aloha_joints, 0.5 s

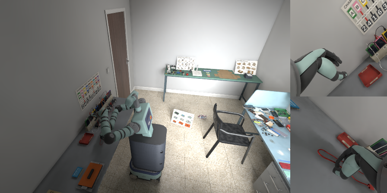R joints 99 3 -79 81 70 -93 128, 465 222 819, -1 18 -98, 99 14 1, 0, tips 15 32 91, 16 43 92, 6 37 55. L joints 134 95 -84 126 101 -86 91, 510 240 1142, 34 0 -94, -94 0 -34, 29, tips 12 -19 104, 18 -60 106, 3 -60 105. Torso joints 154. Base. Camera -260 1188 2147, 19 -81 -55, -98 -22 -1
[2.334, 1.654, -1.458, 2.208, 1.763, -1.504, 1.586, 0.36, 0.012, -0.019, 0.104, 0.018, -0.060, 0.106, 0.003, -0.060, 0.105, 1.733, 0.051, -1.387, 1.419, 1.227, -1.625, 2.241, 0.00, 0.015, 0.032, 0.091, 0.016, 0.043, 0.092, 0.006, 0.037, 0.055, 0.154, 0.000, 0.000, 0.000]

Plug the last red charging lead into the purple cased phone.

[2.333, 1.655, -1.458, 2.208, 1.763, -1.504, 1.586, 0.36, 0.012, -0.019, 0.104, 0.018, -0.060, 0.106, 0.003, -0.060, 0.105, 1.762, 0.278, -1.247, 1.661, 1.274, -1.705, 2.290, 0.00, 0.016, 0.036, 0.089, 0.017, 0.039, 0.089, 0.006, 0.038, 0.056, 0.154, 0.000, 0.000, 0.000]
